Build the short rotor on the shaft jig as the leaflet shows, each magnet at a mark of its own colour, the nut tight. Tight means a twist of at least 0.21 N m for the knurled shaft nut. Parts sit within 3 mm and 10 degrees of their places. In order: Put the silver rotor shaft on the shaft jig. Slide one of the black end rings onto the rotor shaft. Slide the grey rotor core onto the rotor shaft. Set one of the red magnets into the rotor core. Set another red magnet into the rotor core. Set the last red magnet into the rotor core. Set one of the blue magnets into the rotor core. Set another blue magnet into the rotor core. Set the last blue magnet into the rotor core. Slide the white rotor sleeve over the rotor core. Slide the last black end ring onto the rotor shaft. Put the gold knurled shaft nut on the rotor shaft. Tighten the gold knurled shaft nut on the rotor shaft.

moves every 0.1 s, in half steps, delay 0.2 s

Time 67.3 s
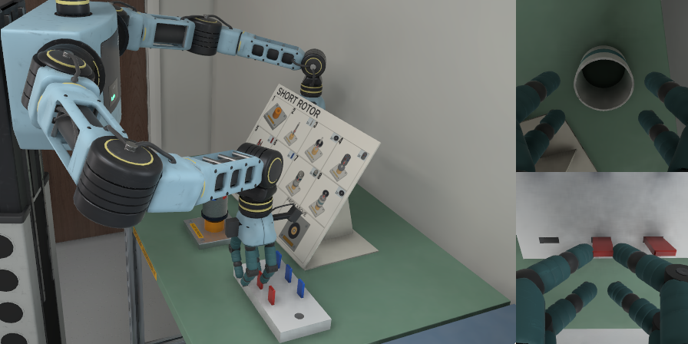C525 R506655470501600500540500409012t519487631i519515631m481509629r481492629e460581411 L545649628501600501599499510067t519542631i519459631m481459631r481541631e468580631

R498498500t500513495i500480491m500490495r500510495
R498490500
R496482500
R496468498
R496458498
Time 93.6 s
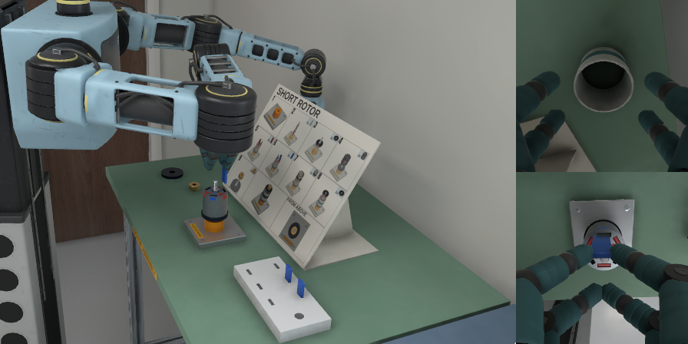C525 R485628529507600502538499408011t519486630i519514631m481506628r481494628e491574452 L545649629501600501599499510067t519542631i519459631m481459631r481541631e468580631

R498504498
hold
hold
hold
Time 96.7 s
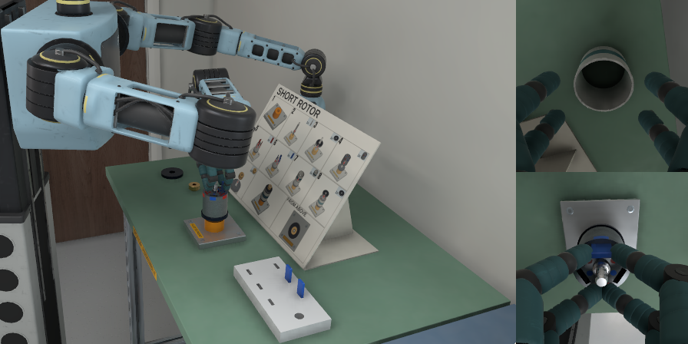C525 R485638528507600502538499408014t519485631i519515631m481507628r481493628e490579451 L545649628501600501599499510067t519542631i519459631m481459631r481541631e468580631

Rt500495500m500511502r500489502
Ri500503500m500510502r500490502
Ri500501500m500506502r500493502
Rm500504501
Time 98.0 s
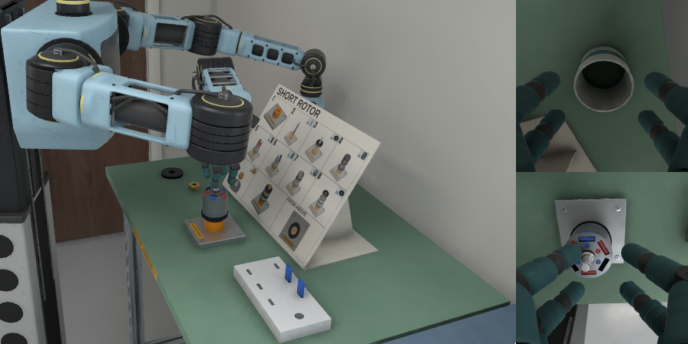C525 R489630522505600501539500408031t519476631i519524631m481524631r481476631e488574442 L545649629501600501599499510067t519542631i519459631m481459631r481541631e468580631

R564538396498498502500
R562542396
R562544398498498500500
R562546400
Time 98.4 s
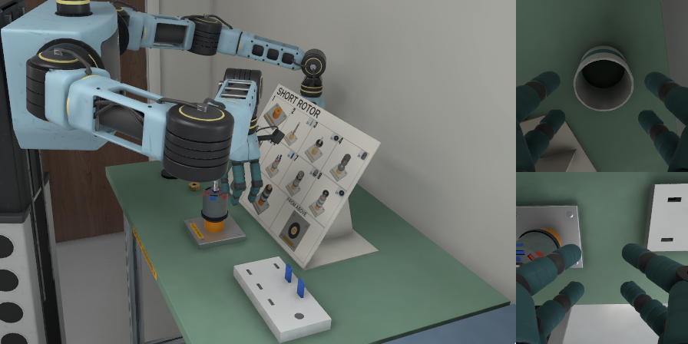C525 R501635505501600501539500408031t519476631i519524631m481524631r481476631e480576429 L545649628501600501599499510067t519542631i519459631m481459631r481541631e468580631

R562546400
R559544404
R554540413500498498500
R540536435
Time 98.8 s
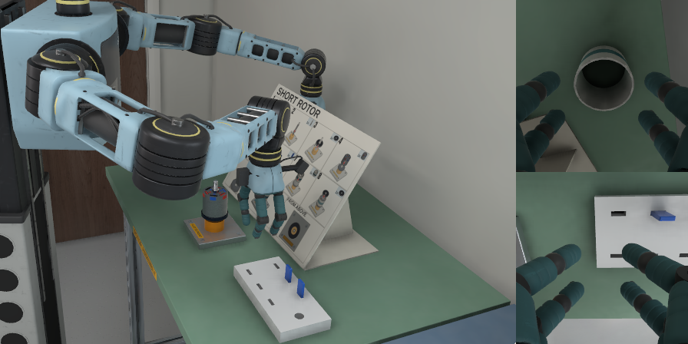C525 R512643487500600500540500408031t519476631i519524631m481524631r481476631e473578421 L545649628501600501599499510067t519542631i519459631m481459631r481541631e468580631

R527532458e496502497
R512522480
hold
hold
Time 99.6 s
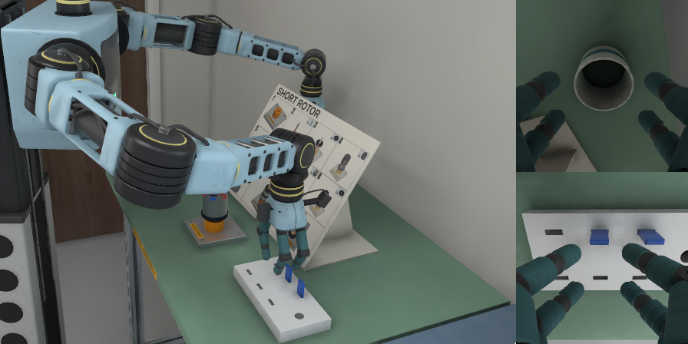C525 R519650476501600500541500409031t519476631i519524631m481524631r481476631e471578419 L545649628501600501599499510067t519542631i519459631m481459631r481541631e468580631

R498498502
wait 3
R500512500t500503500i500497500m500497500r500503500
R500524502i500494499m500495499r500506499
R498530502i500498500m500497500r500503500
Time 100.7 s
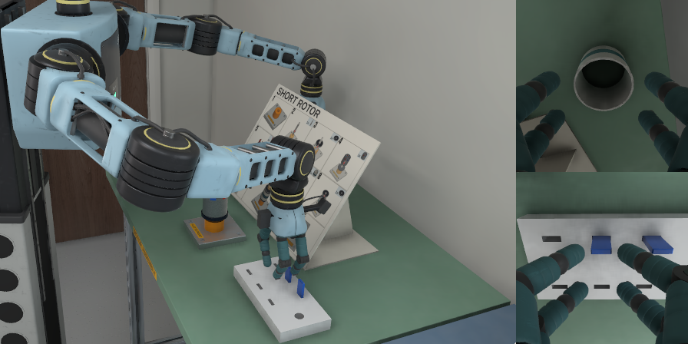C525 R520655477501600500541500409023t519480630i519519630m481519630r481481630e472580420 L545649628501600501599499510067t519542631i519459631m481459631r481541631e468580631

Rt500505501i500497501m500496501r500505500
Rt500510500i500491500m500490500
Rt500505500i500495500m500495500
Rt500506500i500495500m500495500r500505500
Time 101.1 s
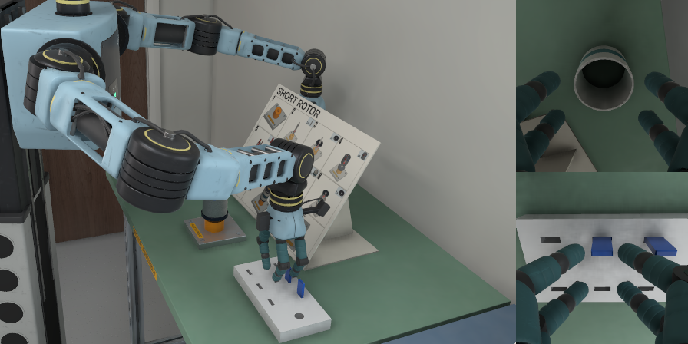C525 R519655477501600500541500409022t519481631i519519631m481519631r481482631e471580420 L545649628501600501599499510067t519542631i519459631m481459631r481541631e468580631

Rt500503499i500496499m500497499r500503499
Rt500508497i500489496m500490496r500510496
Rt500512494i500481491m500484492r500516492
R500492500t500513494i500479490m500484492r500516492
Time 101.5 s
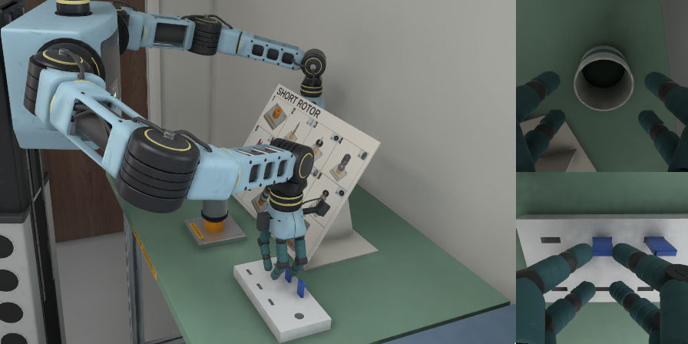C525 R519655477501600500541500409014t519486632i519516632m481513631r481487631e471580420 L545649628501600501599499510067t519542631i519459631m481459631r481541631e468580631

R500484500i500479490
R498468500m500489495r500510495
R498458500
R496454500i500479491
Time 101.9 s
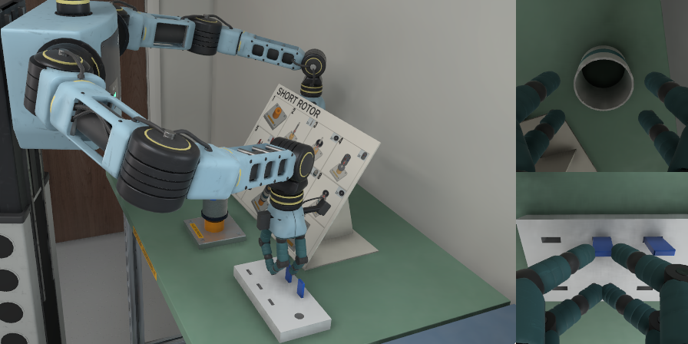C525 R520653477501600500541500409011t519487631i519515631m481506627r481494627e471579420 L545649628501600501599499510067t519542631i519459631m481459631r481541631e468580631

R498462500
R498476500
hold
hold
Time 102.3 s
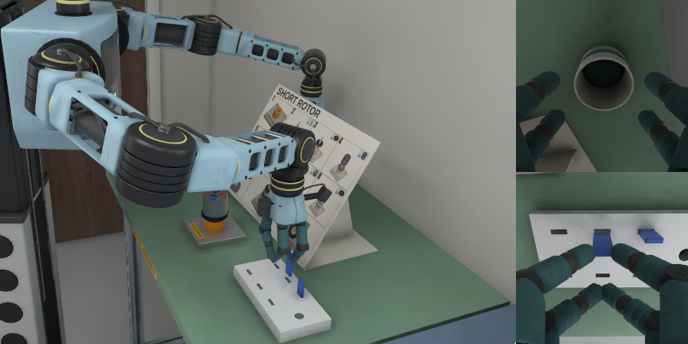C525 R520646477501600500541500409011t519487631i519515631m481506628r481494628e471577419 L545649628501600501599499510067t519542631i519459631m481459631r481541631e468580631

R498498500
hold
R496498502
R487492512500492500500
R477484523500484500500
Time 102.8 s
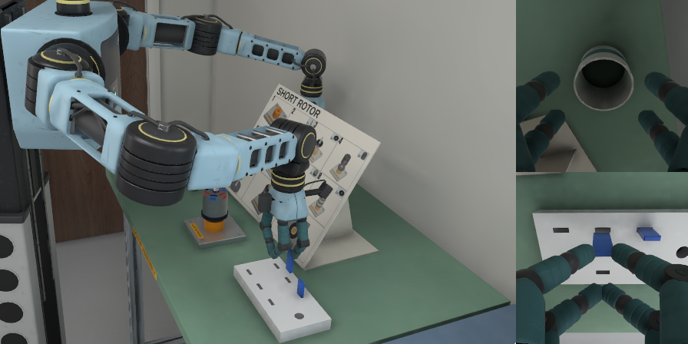C525 R520646477501600500541500409011t519487631i519515631m481506628r481494628e471577419 L545649628501600501599499510067t519542631i519459631m481459631r481541631e468580631

R465472541500472498500
R454464552500462498500
R443460561500456498500
R439460562500454500500
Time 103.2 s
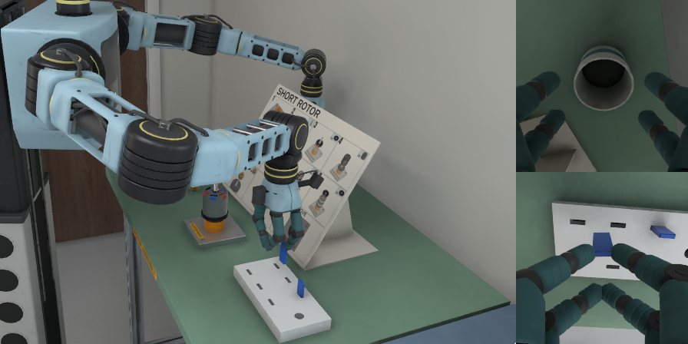C525 R515642483502600501553499415011t519487631i519515631m481506628r481494628e472576420 L545649628501600501599499510067t519542631i519459631m481459631r481541631e468580631

R439458564500454500500
R441458563500454500500e527482527
R441458563500454500500
R443456561500454500500
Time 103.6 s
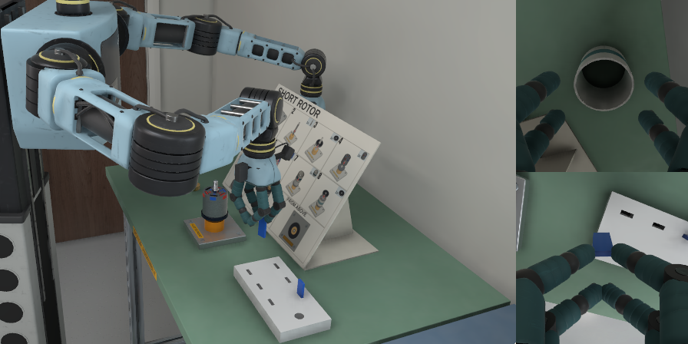C525 R504635494503600501574498433011t519487631i519515631m481506628r481494628e475574423 L545649628501600501599499510067t519542631i519459631m481459631r481541631e468580631

R443456563500454500500
R443458563500454498500
R443460563500454498500
R445462561500454500500
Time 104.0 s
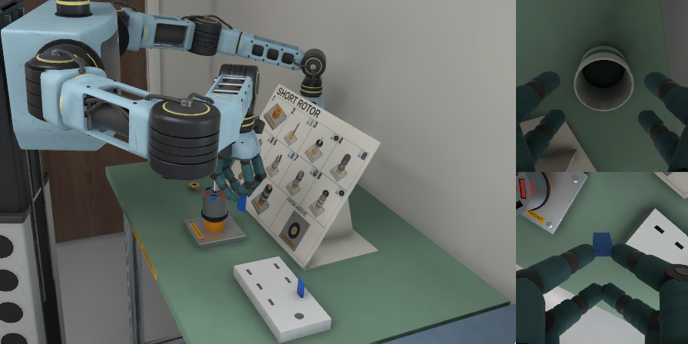C525 R495627505503600501590497456011t519487631i519515631m481506628r481494628e481571429 L545649628501600501599499510067t519542631i519459631m481459631r481541631e468580631

R447468559500456500500
R448482555500460500500
R462512537500472500500
R478536517
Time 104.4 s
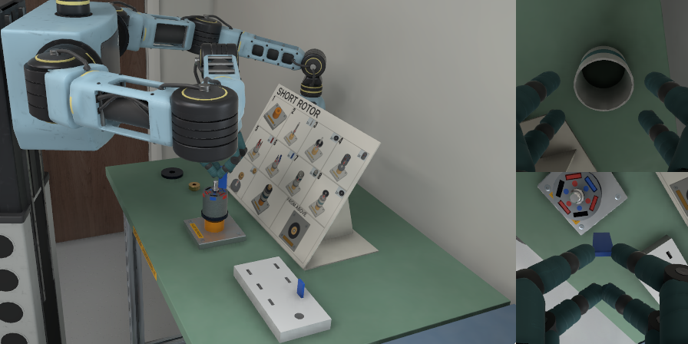C525 R486622515504600501598496482011t519487631i519515631m481506628r481494628e487569439 L545649628501600501599499510067t519542631i519459631m481459631r481541631e468580631

R492542503
R498530496
R498514496
hold
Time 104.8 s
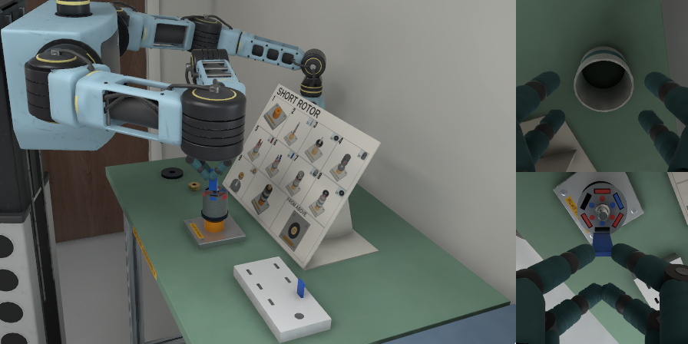C525 R483628518504600501599497488011t519487631i519515631m481506628r481494628e488572442 L545649628501600501599499510067t519542631i519459631m481459631r481541631e468580631

hold
Rt500512496i500478490
hold
hold
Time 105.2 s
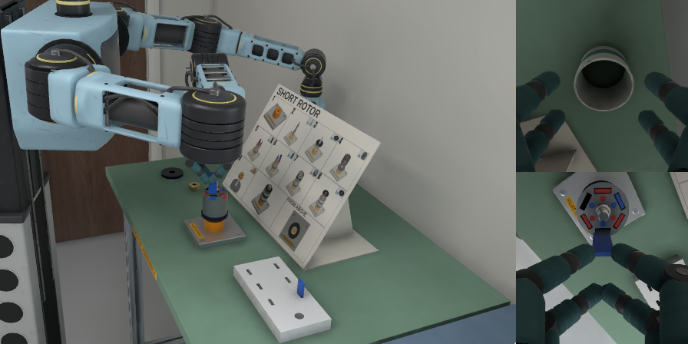C525 R483628518504600502599497488011t519487631i519515631m481506628r481494628e488572441 L545649629501600501599499510067t519542631i519459631m481459631r481541631e468580631

hold
hold
R500500498
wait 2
Ri500480491m500491496r500510496
hold
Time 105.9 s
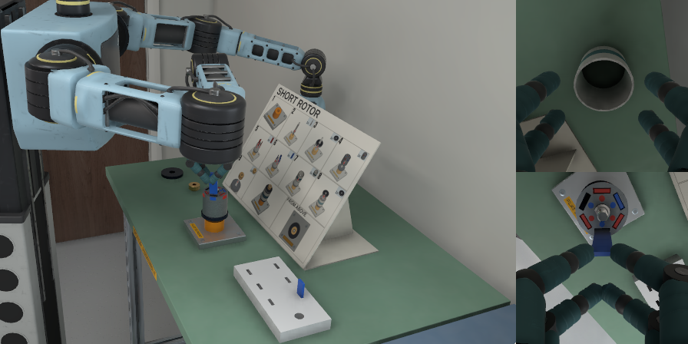C525 R483628518503600502599497488011t519487631i519514631m481506628r481494628e487572441 L545649628501600501599499510067t519542631i519459631m481459631r481541631e468580631

hold
R500500500500500504500
R502502502501500506500t500511495i500481491m500491496r500508496
R502502502501500506500
Rt500511496i500482492m500492496
R498500498t500511496
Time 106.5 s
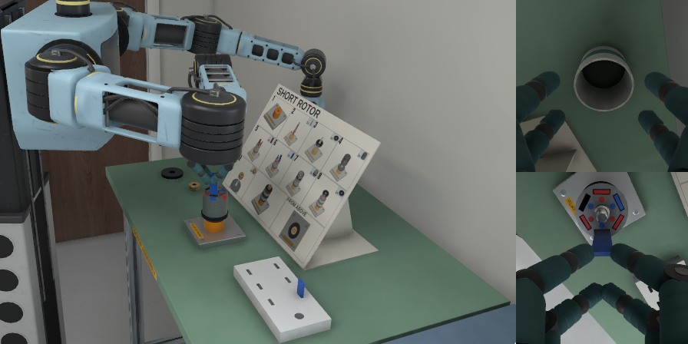C525 R484629518501600502599499488011t519487631i519514631m481506628r481494628e488573441 L545649628501600501599499510067t519542631i519459631m481459631r481541631e468580631

Rt500512495i500480490m500490495r500509495
hold
hold
R498502498
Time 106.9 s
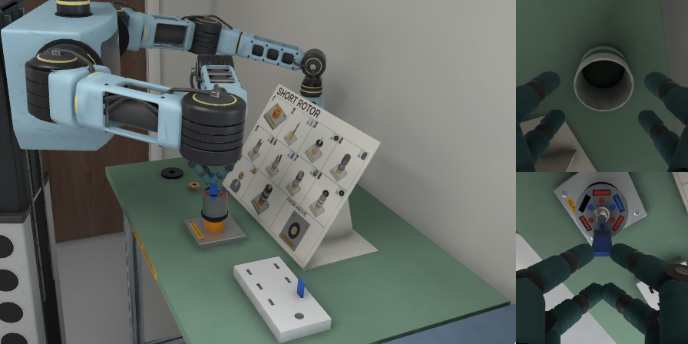C525 R484629518500600502599500488011t519486631i519514631m481506628r481494628e487573441 L545649628501600501599499510067t519542631i519459631m481459631r481541631e468580631

R498506498
R498508498502502500500
R496510498
hold
hold
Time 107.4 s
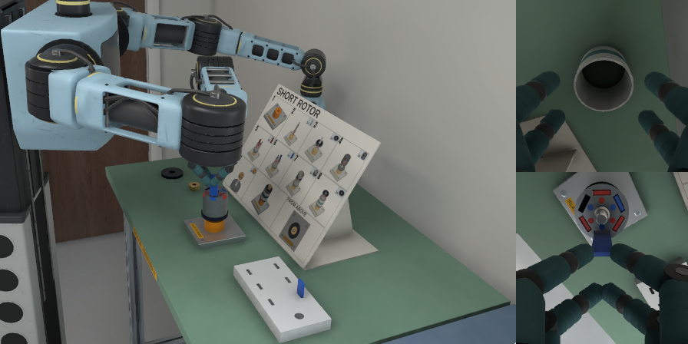C525 R484630518500600502599500487011t519486631i519514631m481506628r481494628e487573441 L545649628501600501599499510067t519542631i519459631m481459631r481541631e468580631

hold
hold
R498510498
R498520498
R498528498
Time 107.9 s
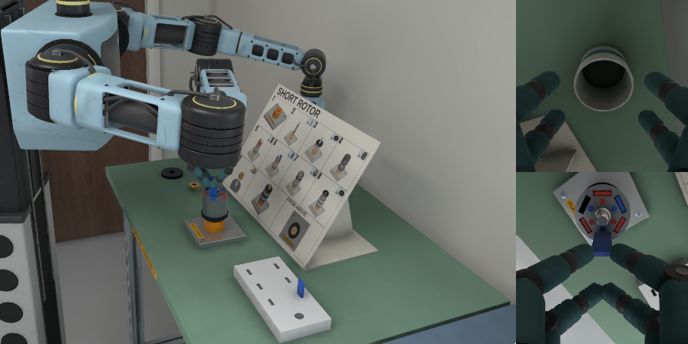C525 R484631518500600503599500487011t519486631i519514631m481506628r481494628e487574441 L545649628501600501599499510067t519542631i519459631m481459631r481541631e468580631

R500530498
R500530498
R498528500t500510496i500485493m500492496r500507496
Rt500503499i500495498m500497499r500503499
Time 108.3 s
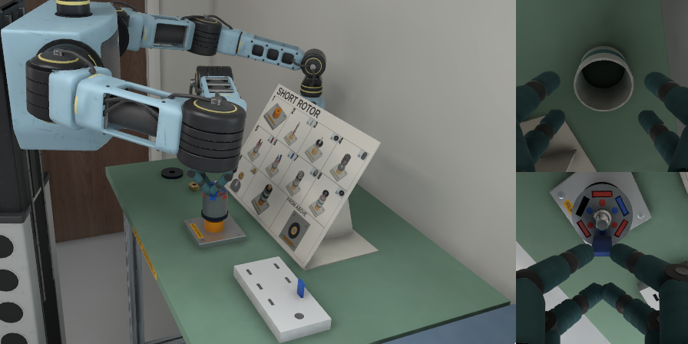C525 R484636518500600503599500487011t519486631i519514631m481506628r481494628e487576441 L545649628501600501599499510067t519542631i519459631m481459631r481541631e468580631

R498508498t500499500i500501500m500501500r500499500
Rt500497500i500503500m500503500r500497500
R498500498t500495500i500504500m500505500r500495500
Rt500492500i500508500m500511502r500489502
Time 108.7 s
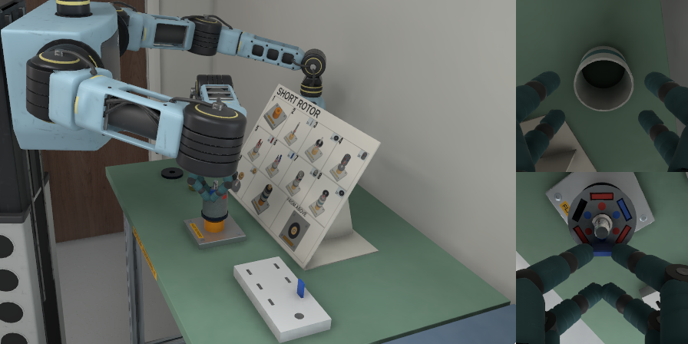C525 R484639518500600503599500487014t519485631i519516631m481507629r481493628e487578441 L545649628501600501599499510067t519542631i519459631m481459631r481541631e468580631

Rt500494500i500505500m500512502r500488502
Rm500510502r500490502
hold
Rm500503501r500497501
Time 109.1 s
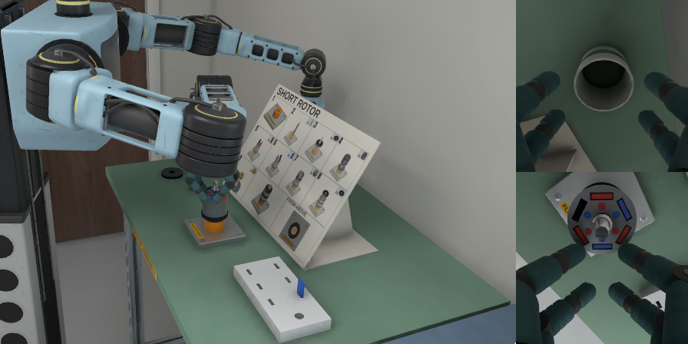C525 R484639518500600503599500487028t519478631i519522631m481517630r481483630e487578441 L545649628501600501599499510067t519542631i519459631m481459631r481541631e468580631

Rr500498501
hold
Rm500501500
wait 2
R498474498
R501452494500502500500t500498500i500502500m500502500r500498500
R517446474498514500500
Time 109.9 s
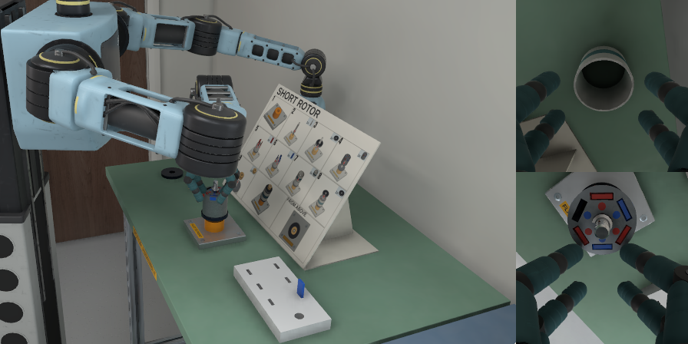C525 R484639518500600503599500487028t519477631i519522631m481522631r481478631e487577441 L545649628501600501599499510067t519542631i519459631m481459631r481541631e468580631

R534460450496526500500t500499500m500502500r500498500
R552488427496538500500
R560510416498544500500
R562528410500546500500e454500433
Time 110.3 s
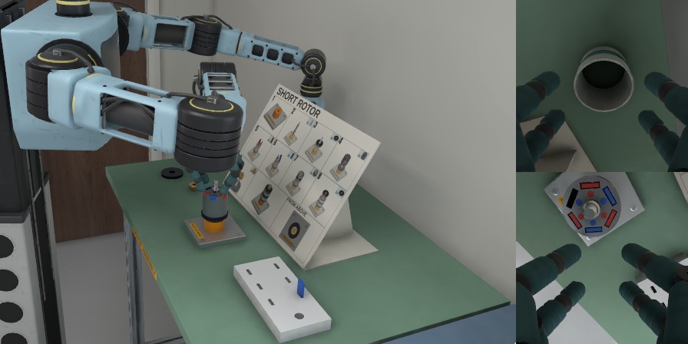C525 R487631513500600502597500478032t519476631i519524631m481524631r481477631e484574435 L545649629501600501599499510067t519542631i519459631m481459631r481541631e468580631

R562534410500548500500
R564532412498548498500
R566532415498548498500
R568532415498548498500
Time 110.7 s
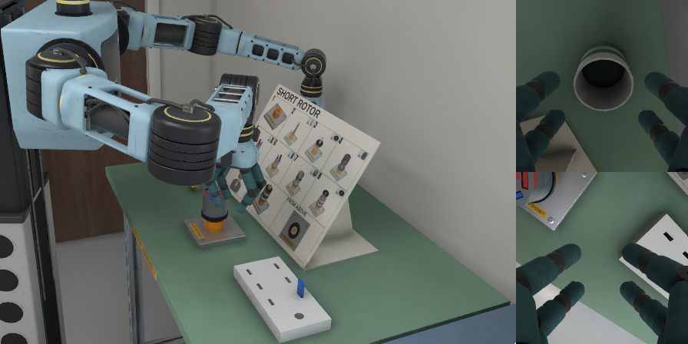C525 R499635498500600502587501452032t519476631i519524631m481524631r481476631e476574424 L545649628501600501599499510067t519542631i519459631m481459631r481541631e468580631

R566532415500548500500
R566532411500548498500
R564532412500548498500
R560530414498548498500
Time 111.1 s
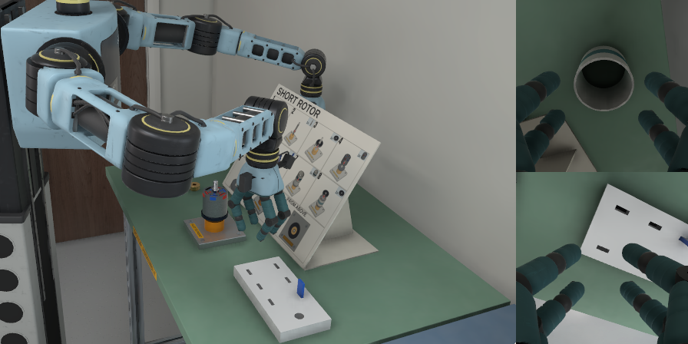C525 R511641484500600501570501428032t519476631i519524631m481524631r481476631e470575418 L545649628501600501599499510067t519542631i519459631m481459631r481541631e468580631

R555530419498544498500
R545530436498534498500
R531530456500524498500
R515520478
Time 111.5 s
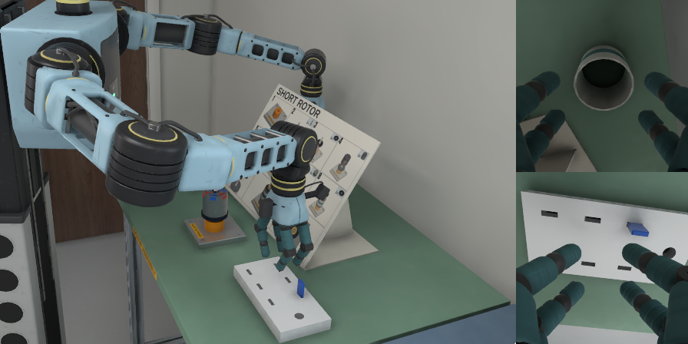C525 R521647469500600500547500412032t519476631i519524631m481524631r481476631e468577416 L545649628501600501599499510067t519542631i519459631m481459631r481541631e468580631

R505510491
hold
hold
hold
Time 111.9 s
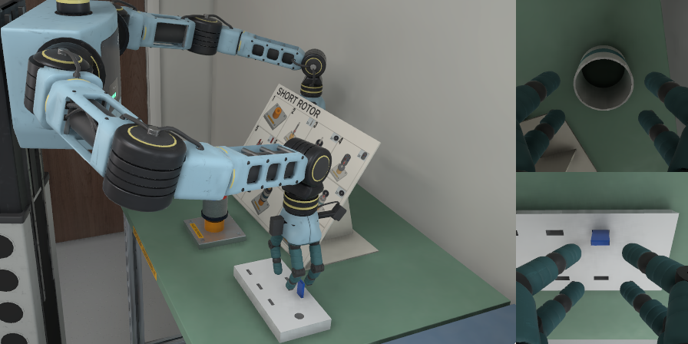C525 R525650465501600501540500409032t519476631i519524631m481524631r481476631e468578416 L545649628501600501599499510067t519542631i519459631m481459631r481541631e468580631

hold
hold
R498498502
hold
R498498502
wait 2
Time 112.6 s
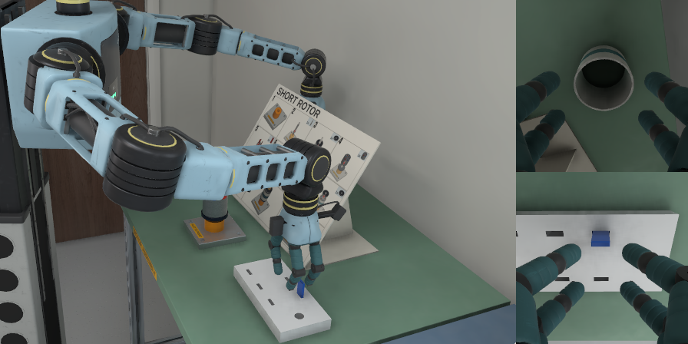C525 R525650465501600500541500409032t519476631i519524631m481524631r481476631e468578416 L545649628501600501599499510067t519542631i519459631m481459631r481541631e468580631

R498510500t500503499i500497499m500497499r500504499
R496522502t500507498i500490497m500490497r500510497
R496528502t500503499i500496499m500497499r500504499
R496526500t500506499i500491498m500491498r500510498
Rt500498501i500503501m500503501r500497501
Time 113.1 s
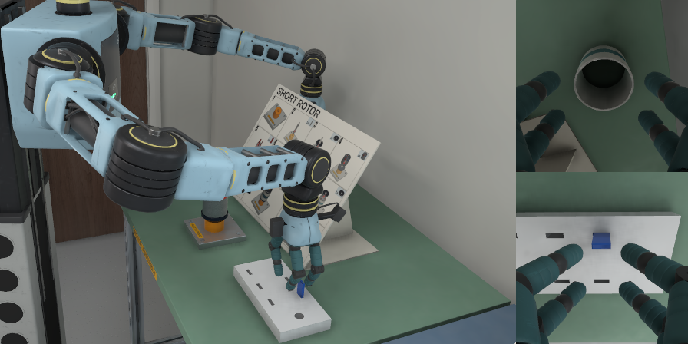C525 R525652465501600500541500409023t519480630i519519630m481519630r481481630e468579417 L545649628501600501599499510067t519542631i519459631m481459631r481541631e468580631

hold
R498500500i500505502m500505502
R498500500t500504500i500496501m500497501r500503501
Rt500510501i500491501m500491501r500503501
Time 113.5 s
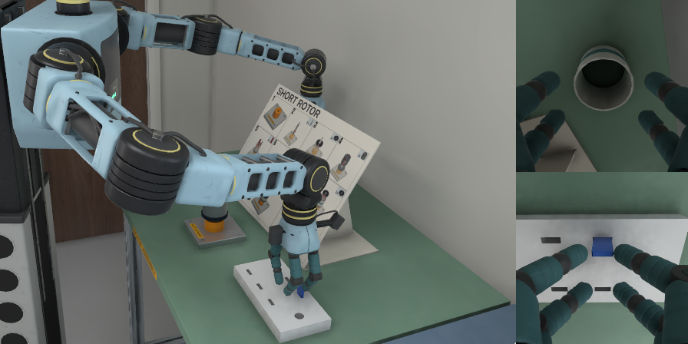C525 R524655465501600500541500409023t519480631i519519630m481520630r481481630e468579417 L545649628501600501599499510067t519542631i519459631m481459631r481541631e468580631

Rt500501500i500499500m500499500r500501500
Rt500505498i500492497m500492497r500509497
Rt500509496i500485494m500486494r500516494
Rt500514495i500479492m500480492r500521492
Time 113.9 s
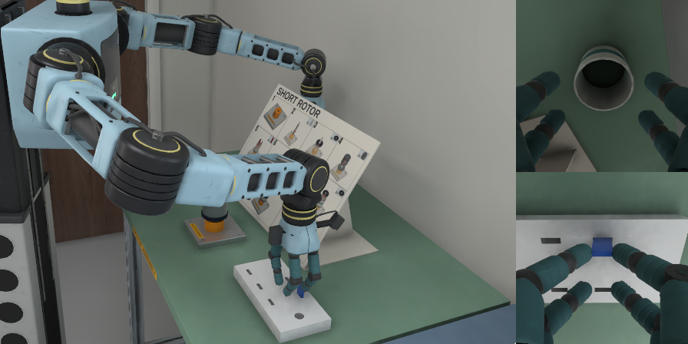C525 R525655465501600500541500409016t519484631i519516631m481516631r481483631e468579417 L545649628501600501599499510067t519542631i519459631m481459631r481541631e468580631

Ri500482492
Ri500482492m500490496r500510496
R498498500
R498490500
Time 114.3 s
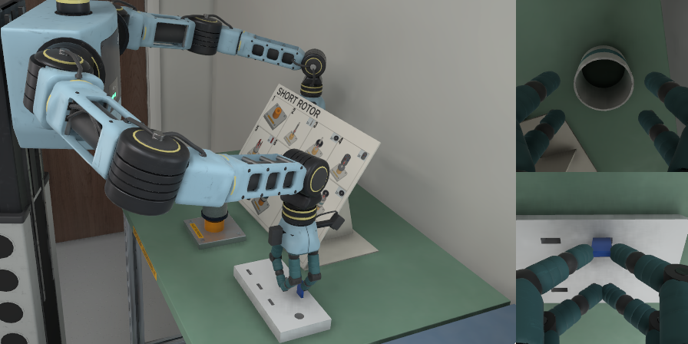C525 R525655465501600500541500409011t519486630i519514631m481506628r481494628e468579417 L545649628501600501599499510067t519542631i519459631m481459631r481541631e468580631

R498482500r500510495
R498466500
R498456500
R498452500
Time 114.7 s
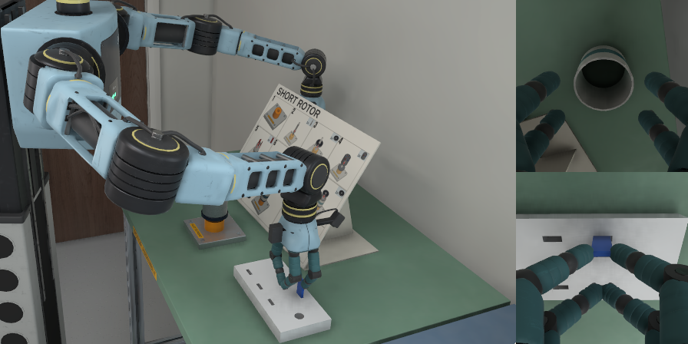C525 R525653465501600500541500409011t519486630i519514631m481506628r481494628e468579417 L545649628501600501599499510067t519542631i519459631m481459631r481541631e468580631

R498460498
R498474498
hold
hold
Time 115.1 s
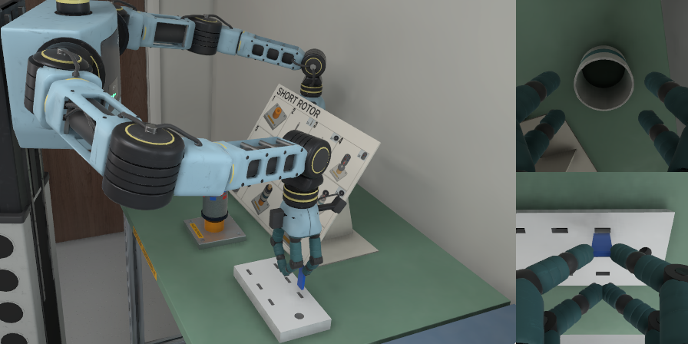C525 R525646465501600500541500409011t519486630i519514631m481506628r481494628e467577416 L545649628501600501599499510067t519542631i519459631m481459631r481541631e468580631

hold
R486490520500510500500
R471480542500518500500
R452466570498530500500e515488510
R438456588498538500500
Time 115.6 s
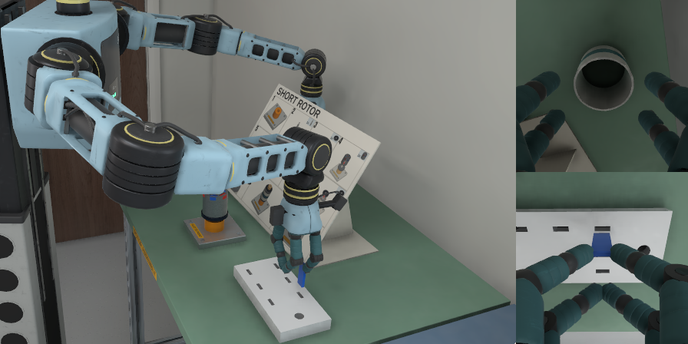C525 R524645467501600500538500407011t519486630i519514631m481506628r481494628e468576416 L545649628501600501599499510067t519542631i519459631m481459631r481541631e468580631

R427450599498544500500
R422450604500546500500
R422450604500548500500
R426450604500548500500
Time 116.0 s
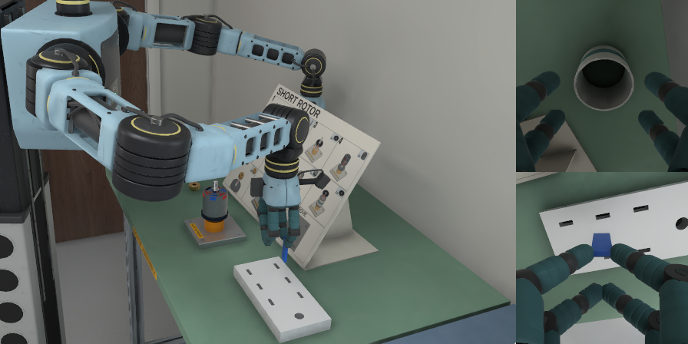C525 R513637482502600499516499401011t519486630i519514631m481506628r481494628e472574419 L545649628501600501599499510067t519542631i519459631m481459631r481541631e468580631

R426452604500548500500
R426452604500546500500e555484568
R426450604500546500500e556476582
R426452604500546500500e555476588
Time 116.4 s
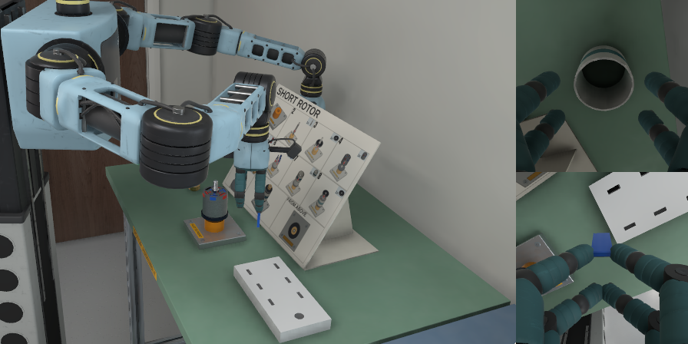C525 R501629500502600498488498401011t519486630i519514631m481506628r481494628e480573429 L545649628501600501599499510067t519542631i519459631m481459631r481541631e468580631

R424460604502548500500
R424472606502548500500
R426490606502546500500
R433510599502542500500
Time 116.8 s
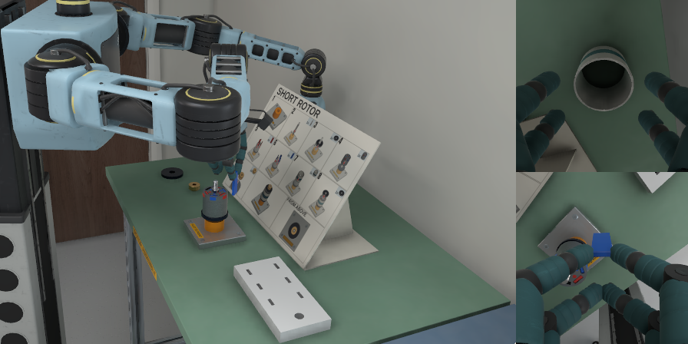C525 R488621518502600497460498408011t519486630i519514631m481506628r481494628e489569445 L545649628501600501599499510067t519542631i519459631m481459631r481541631e468580631

R452532570502530502500
R472548538
R489544511
R496530498502502500500
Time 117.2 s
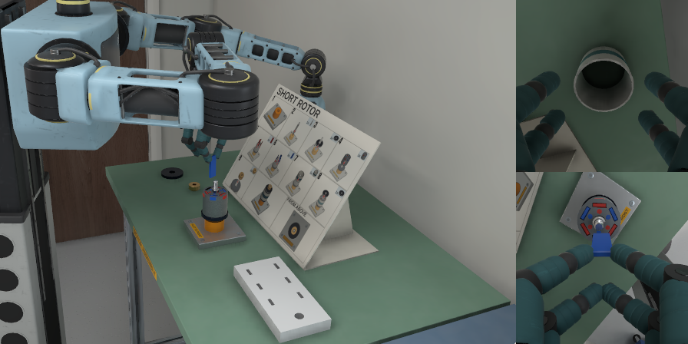C525 R478624534502600497441498419011t519486630i519514631m481506628r481494628e493571460 L545649629501600501599499510067t519542631i519459631m481459631r481541631e468580631

hold
R498504498
hold
hold
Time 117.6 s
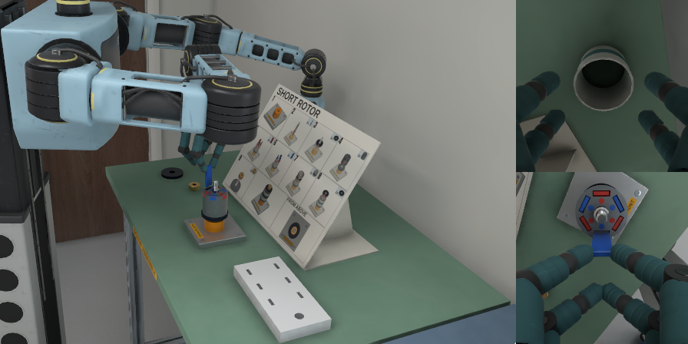C525 R477629534502600497439499420011t519486630i519514631m481506628r481494628e493572461 L545649628501600501599499510067t519542631i519459631m481459631r481541631e468580631

hold
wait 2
R498500496
R499500494t500511496i500481491
hold
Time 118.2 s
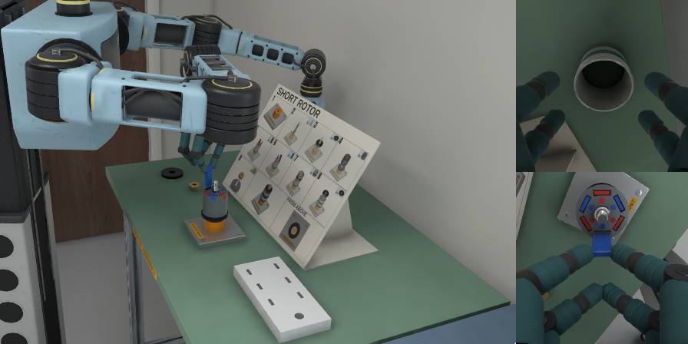C525 R477629535502600497439499420011t519486630i519514631m481506628r481494628e493573461 L545649629501600501599499510067t519542631i519459631m481459631r481541631e468580631

hold
R498498498
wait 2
R496502498
R496504498
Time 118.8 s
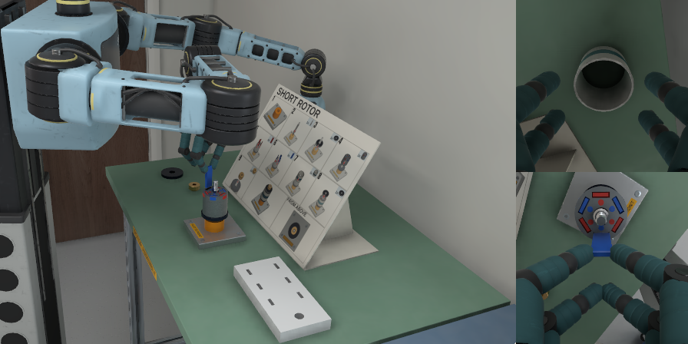C525 R477629534502600497439499420011t519486630i519514631m481506628r481494628e493573460 L545649629501600501599499510067t519542631i519459631m481459631r481541631e468580631

R496504498502500498500
hold
R498502498
R498504498500500500500
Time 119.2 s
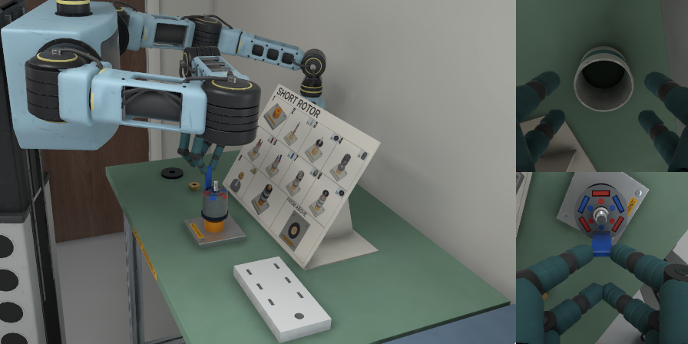C525 R477630534502600498439500420011t519486630i519514631m481506628r481494628e493573460 L545649629501600501599499510067t519542631i519459631m481459631r481541631e468580631

R498508498
R498508498
hold
hold
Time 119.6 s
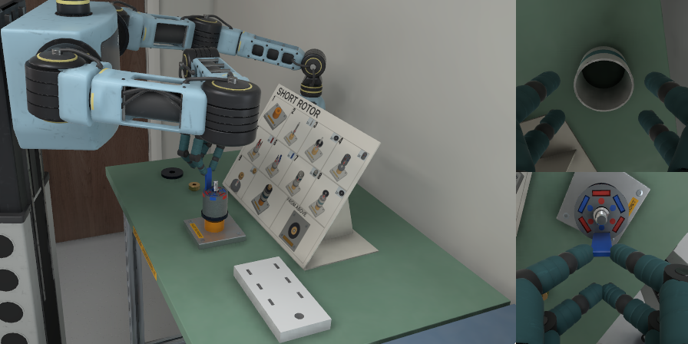C525 R477631535502600498439500420011t519486630i519514631m481506628r481494628e493573460 L545649629501600501599499510067t519542631i519459631m481459631r481541631e468580631

hold
R498510498
R498520498
R498528498
R498530498
